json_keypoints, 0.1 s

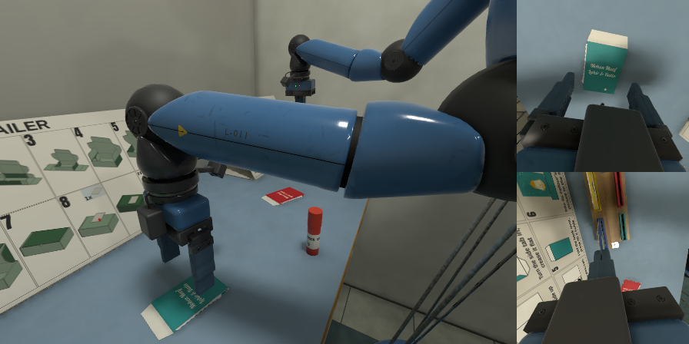R 628 -288 208, 3 -15 -99, -98 -22 0, 0. L 406 340 62, 0 0 -100, 100 1 0, 85. Base. Camera 126 468 321, 65 -68 -35, -73 -69 -2
{"right": {"points": [623.9, -269.7, 326.9, 637.8, -285.7, 208.4, 618.3, -290.1, 208.4]}, "left": {"points": [406.0, 340.2, 182.1, 458.1, 340.6, 61.9, 353.0, 339.2, 62.2]}, "base": [0.0, 0.0, 0.000]}

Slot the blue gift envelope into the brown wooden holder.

{"right": {"points": [623.8, -269.5, 326.6, 637.8, -285.5, 208.1, 618.3, -289.9, 208.1]}, "left": {"points": [405.9, 340.4, 182.0, 458.1, 340.7, 61.8, 352.9, 339.4, 62.2]}, "base": [0.1, 0.0, 0.000]}
